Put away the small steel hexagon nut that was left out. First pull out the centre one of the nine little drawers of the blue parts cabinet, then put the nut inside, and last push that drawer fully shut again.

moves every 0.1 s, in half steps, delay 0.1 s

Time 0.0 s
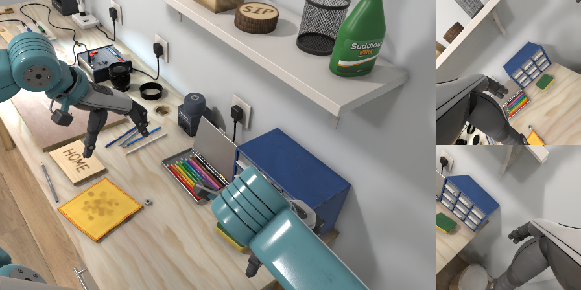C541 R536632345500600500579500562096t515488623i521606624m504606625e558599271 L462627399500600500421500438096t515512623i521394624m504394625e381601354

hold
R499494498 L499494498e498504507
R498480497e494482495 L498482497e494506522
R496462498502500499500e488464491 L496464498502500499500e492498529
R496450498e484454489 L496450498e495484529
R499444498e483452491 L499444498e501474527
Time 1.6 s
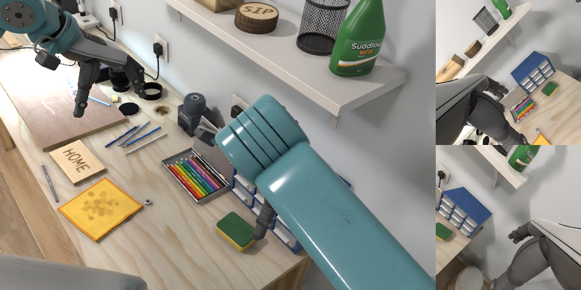C541 R536608345500600500579500562096t515488623i521606624m504606625e551575267 L462603399500600500421499438096t515512623i521394624m504394625e381588366

hold
hold
L511512501499494496500t500498501i500502501m500503500
L524528505500488490500t500492501i500508501m500508500
L538544506498482484500t500489501i500511501m500512500
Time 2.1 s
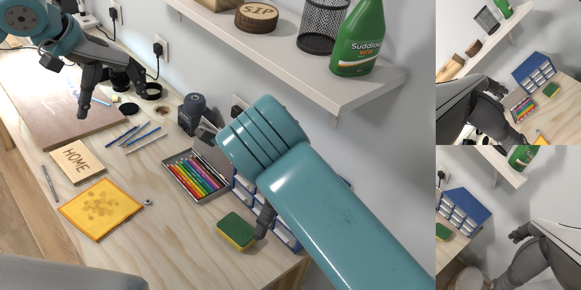C541 R536608345500600500579500562096t515488623i521606624m504606625e551575266 L464605399502600500423501436096t515511623i521396625m504395625e381589366

L549556511496476478500t500488500i500513500m500512500
L555562513496472475500t500488500i500511500m500512500
L555564513496470475500i500506500m500507500
R500500500 L555566513496470475500t500489500i500506500m500504500
L554566514496472475500t500497500i500501500m500502500
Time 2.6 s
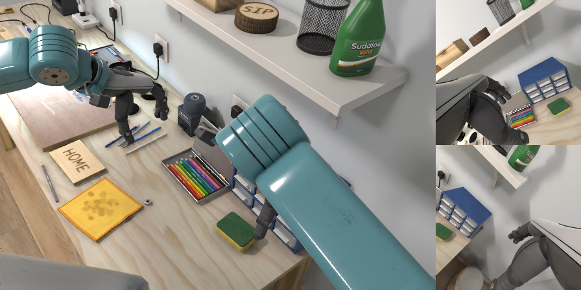C541 R536608345500600500579500562096t515488623i521606624m504606625e551575266 L477620402521598499442512420066t515493624i521413626m504412625e382596370

L553564513496472475500t500496500i500502500
L549562511498470474500t501484498i500511499m500507499
L547560509498470474500t499500500i500502500m500502500
L546558508497470472500t500504500m500502500e551638537
L543562510495470474500i500496500e549616521
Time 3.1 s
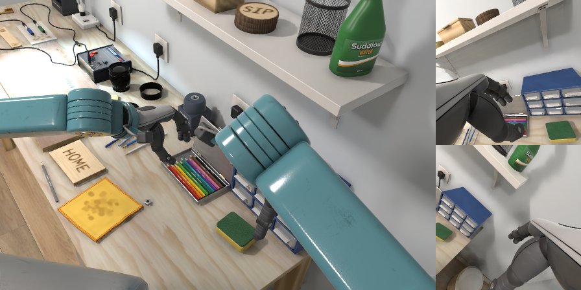C541 R536608345500600500579500562096t515488623i521606624m504606625e551575266 L491637405543590504468519407051t515484624i521419625m504417625e390613379

L540562507497470477500e546596508
L541560504497470477500t500501500e550594499
L541560504496470475500e551592494
L539558505496470475500
L536554505496470475500
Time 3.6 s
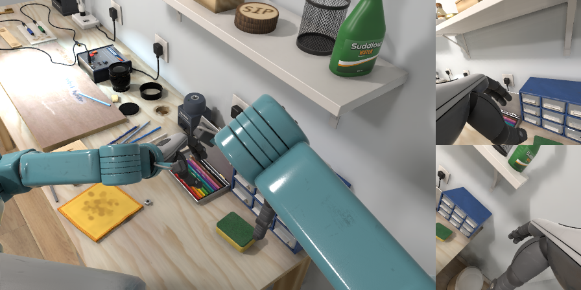C541 R536608345500600500579500562096t515488623i521606624m504606625e551575266 L503653407560579514499518402058t515490624i521417625m504417625e403641381

L531552501498470474500
L530554500499470476500
L534554502497470477500
L538552501496472475500
L538550501496472475500
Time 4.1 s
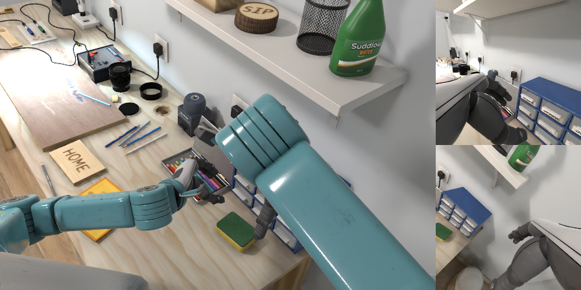C541 R536608345500600500579500562096t515488623i521606624m504606625e551575267 L512666408570565530529512405058t515490624i521417625m504417625e416661374

L536550500496470475500e554550461
L534550499496470475500e554544461
L534552499496470475500e553540457
L532552498497472477500
L529546498497474480500
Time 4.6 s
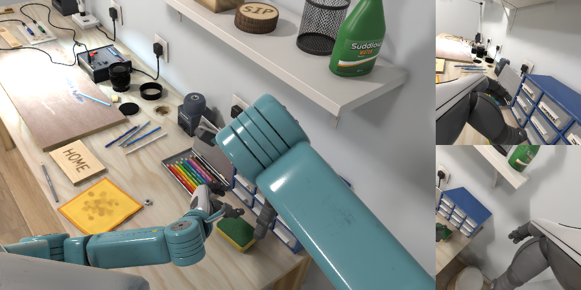C541 R536608345500600500579500562096t515488623i521606624m504606625e551575267 L522679409573550547555499416058t515490624i521417625m504417625e430674363

L523536497498480484500
L517522499499486488500
L508510501
L501502502499498498500
hold
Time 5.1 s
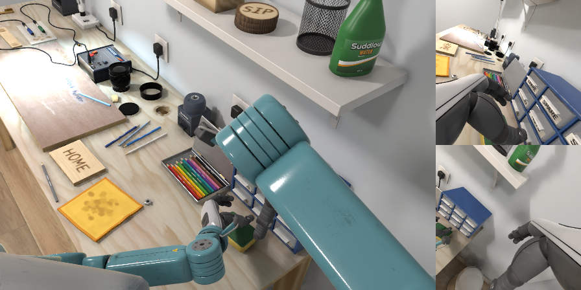C541 R536608345500600500579500562096t515488623i521606624m504606625e551575267 L526685409571543556565491424058t515490624i521417625m504417625e439679356

hold
L514508512
L528514524
L542520536
L547524542e546484510
L545520539e544482512
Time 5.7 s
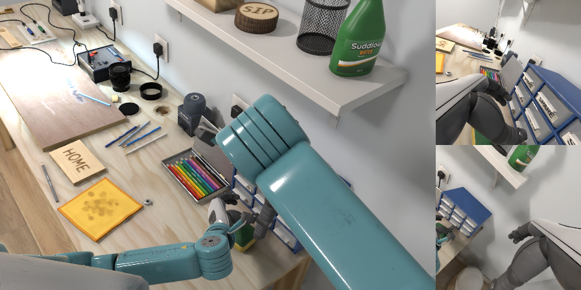C541 R536608345500600500579500562096t515488623i521606624m504606625e551575267 L532688413571543556565491424058t515490624i521417625m504417625e445678356

L537514532
L528506524
L519502515
hold
L502500503
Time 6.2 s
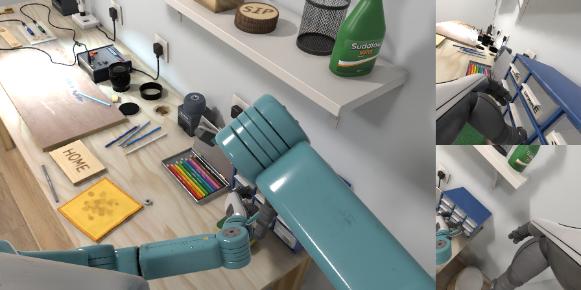C541 R536608345500600500579500562096t515488623i521606624m504606625e551575267 L541691421571543556565491424058t515490624i521417625m504417625e454674358

hold
hold
hold
Lt500494500i500506500m500505500
Lt500488500i500512500m500511500
Lt500497500i500502500m500501500
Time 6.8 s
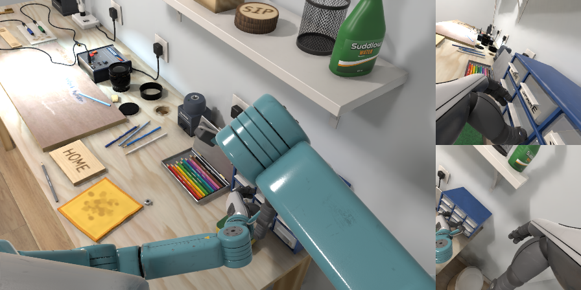C541 R536608345500600500579500562096t515488623i521606624m504606625e551575267 L541691422571543556565491424056t515489624i521418625m504418625e454674358

Lt500494500i500501500m500498500
L498500501t500490499i500501500m500497500
Li500503500
L496500498
L492500496t501489498i500506499m500505499
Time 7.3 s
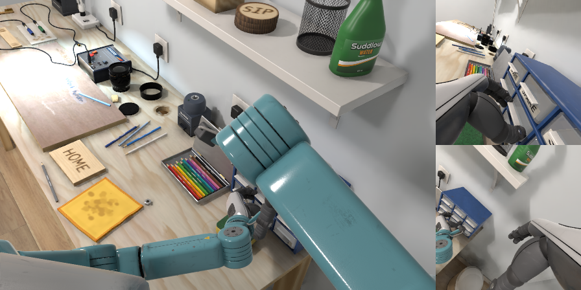C541 R536608345500600500579500562096t515488623i521606624m504606625e551575267 L541691421571543556565491424046t515483624i521423625m504420625e454674358

L483500488t501490499i500507499
L473500481m500505499
L461500472t501490499m500502500
L453500465e449516496
L446500463e444514495
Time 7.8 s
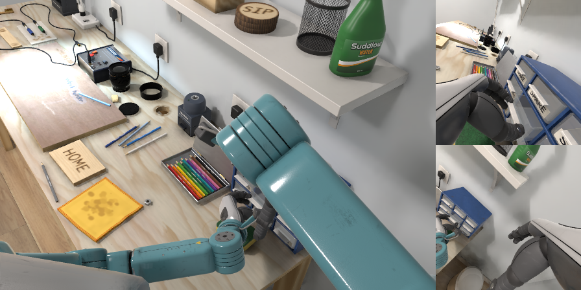C541 R536608345500600500579500562096t515488623i521606624m504606625e551575267 L536691417571543555565491424041t515482624i521424625m504426624e449677356

L445502461e443514491
L448502462e447514487
L453502465e454512490
L461502472e463508491
L470500478e471504492
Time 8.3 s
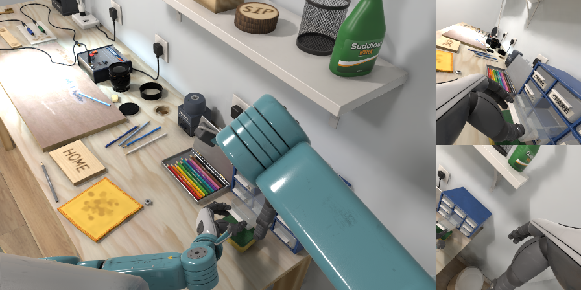C541 R536608345500600500579500562096t515488623i521606624m504606625e551575267 L523691407571543555564491424041t515482624i521425625m504426624e435681354

L482500486e482502496
L491502494
hold
hold
hold
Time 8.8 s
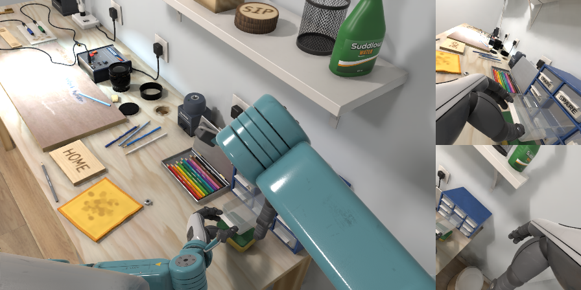C541 R536608345500600500579500562096t515488623i521606624m504606625e551575267 L519691403571543556565491424041t515482624i521425625m504426624e431681353

Lt501491499i499504500m500501500
Lt500499501i498496502m500509496
Lt500509502i497484502m501524479
Lt500523500i498474499m502528460
Lt500526498i496479498m501519460
Lt500520497i498489497m501506477
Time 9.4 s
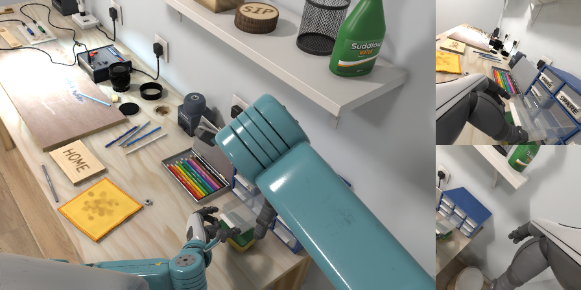C541 R536608345500600500579500562096t515488623i521606624m504606625e551575267 L518691404571543556565491424053t515497626i519404627m505454594e431681353

Lt500511498i497494498m501502491
Lm500500494
hold
hold
L489494489496500505500t500491501i500505501
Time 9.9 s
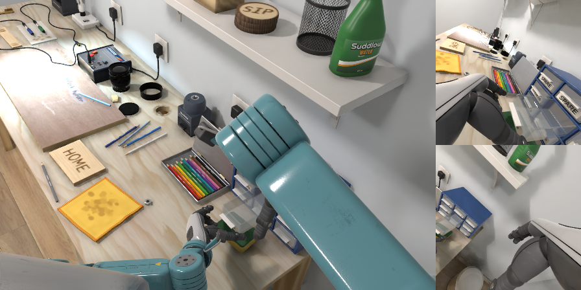C541 R536608345500600500579500562096t515488623i521606624m504606625e551575267 L518691404571543556565491424071t515512623i515395624m506456575e431681353

L475486481491502512500t500485502i500511502
L457482487487502520500t500485499i500512501
L445484504484502525500t500487492i500513495
L441490525479504529500t500488485i500511490e467476536
L440494541478504530500t501490485i501511484e467468543
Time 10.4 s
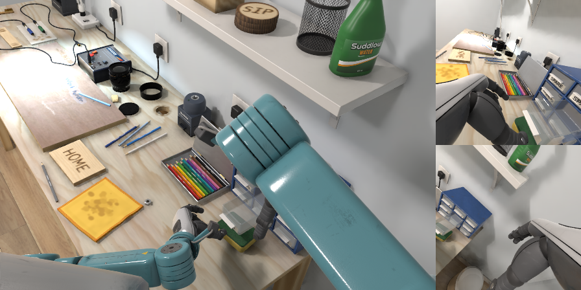C541 R536608345500600500579500562096t515488623i521606624m504606625e551575267 L508689402564559549565493424043t515492620i515413623m506456574e426680355

L439496549479504531500t501490490i501510487e470466540
L439498552479504531500t501488495i501510492e474464538
L439500555479504531500i501510498e475464537
L437502553480504530500t500499499i500503499m500500499e476464534
L435504553480502530500i500501500m501500500e476462531
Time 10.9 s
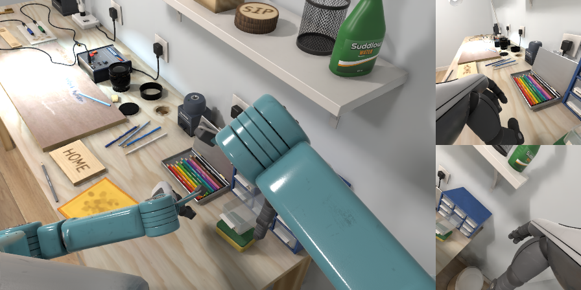C541 R536608345500600500579500562096t515488623i521606624m504606625e551575266 L492689415546583533563496423019t517476607i517429608m506456574e418671366

L433504554478502530500t500501500i500502500m501500500e479460531
L433504557478504530500t500498500m500500501
L433510554479504531500t500496500
L441518548480504530500t500498499i500502499m499500499
L452528539482504529500t500499500i500501500m500500499
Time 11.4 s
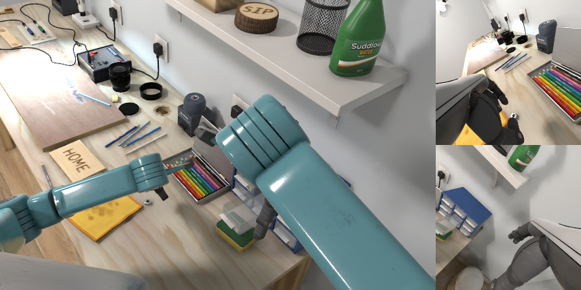C541 R536608345500600500579500562096t515488623i521606624m504606625e551575266 L475691427524596516562498421018t517477606i517431608m506456575e413661373

L469542529484502525500i500502500
L482554519484502522500t501498499i501503499m500500499
L492552509489502519500t501499500i500499500m500500501
L497540502493502513500m500500501
L500522500
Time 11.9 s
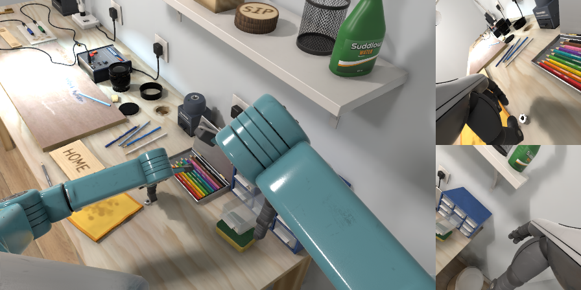C541 R536608345500600500579500562096t515488623i521606624m504606625e551575267 L466703433501600500560500420014t517474606i518433607m506456574e417660376

hold
hold
hold
L502516499
L504530499
L504534499
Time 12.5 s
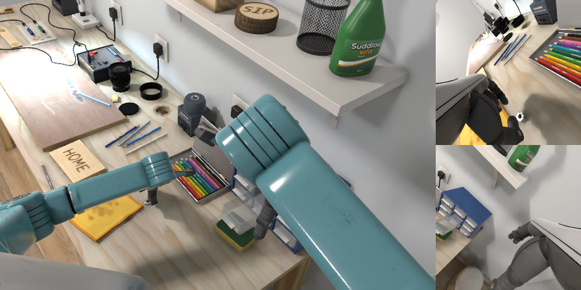C541 R536608345500600500579500562096t515488623i521606624m504606625e551575267 L467706433500600500559500420015t517474606i517431608m506456574e419661375

L503530500
L502526499
L500520500
L498512501
hold
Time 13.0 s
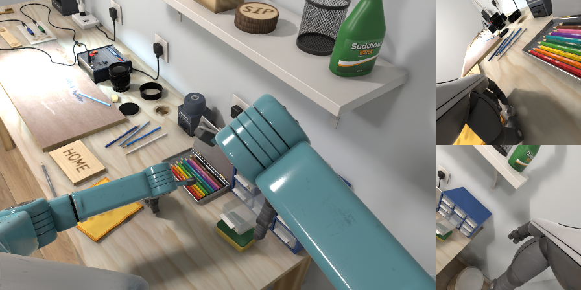C541 R536608345500600500579500562096t515488623i521606624m504606625e551575267 L467714433500600500559500420015t517474606i517431608m506456574e420663373

hold
hold
Lt500495500i500505500
hold
Li501505500
Li501505500
